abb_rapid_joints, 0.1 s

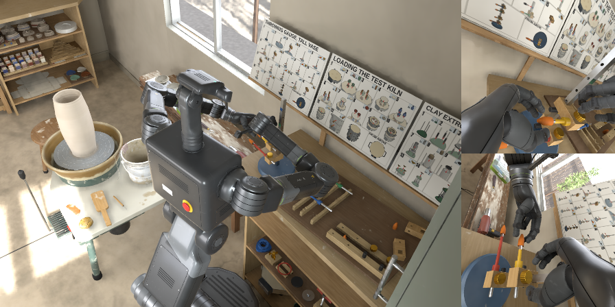R joints 69 15 -73 111 30 -85 28, 458 57 215, 39 -19 -90, 63 77 10, 37, tips 14 21 124, 23 72 126, 6 72 125, -10 41 63, -21 39 58. L joints 74 57 -102 86 1 32 145, 494 153 162, -23 -90 -37, -97 25 0, 26, tips 16 -27 124, 24 -67 125, 7 -68 126, -10 -42 59, -22 -40 53. Torso joints 380. Base. Camera -613 -739 1315, 54 51 -67, 69 -72 0
T_ROB_R: MoveAbsJ [69.3,14.7,-73.3,111.5,30.3,-85.2,28.4], vmax, fine, tool0;
T_ROB_R: g_MoveTo 36.6;
T_ROB_R: Set_thumb [14.0,20.7,124.4];
T_ROB_R: Set_index [23.3,72.3,125.7];
T_ROB_R: Set_middle [6.2,72.2,124.9];
T_ROB_R: Set_ring [-10.2,40.8,62.6];
T_ROB_R: Set_little [-21.2,38.9,57.8];
T_ROB_L: MoveAbsJ [74.0,56.9,-101.7,86.5,0.8,31.8,145.2], vmax, fine, tool0;
T_ROB_L: g_MoveTo 25.6;
T_ROB_L: Set_thumb [15.8,-26.9,124.5];
T_ROB_L: Set_index [24.2,-67.5,125.0];
T_ROB_L: Set_middle [6.8,-67.5,125.7];
T_ROB_L: Set_ring [-9.8,-41.7,58.7];
T_ROB_L: Set_little [-21.7,-40.4,53.3];
Set_torso [380.2];
Set_base [0.0,0.0,0.0];

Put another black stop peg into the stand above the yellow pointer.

T_ROB_R: MoveAbsJ [69.3,14.6,-73.3,111.4,30.3,-85.2,28.4], vmax, fine, tool0;
T_ROB_R: g_MoveTo 36.1;
T_ROB_R: Set_thumb [15.0,21.7,124.4];
T_ROB_R: Set_index [23.3,72.2,125.8];
T_ROB_R: Set_middle [6.2,72.1,124.9];
T_ROB_R: Set_ring [-9.9,40.8,63.8];
T_ROB_R: Set_little [-21.1,39.0,59.4];
T_ROB_L: MoveAbsJ [74.2,57.5,-101.8,83.3,0.7,35.6,145.3], vmax, fine, tool0;
T_ROB_L: g_MoveTo 27.9;
T_ROB_L: Set_thumb [15.4,-24.9,124.4];
T_ROB_L: Set_index [24.2,-68.2,125.0];
T_ROB_L: Set_middle [6.8,-68.2,125.8];
T_ROB_L: Set_ring [-9.8,-39.2,62.7];
T_ROB_L: Set_little [-21.6,-39.9,56.9];
Set_base [-0.1,-0.1,0.0];
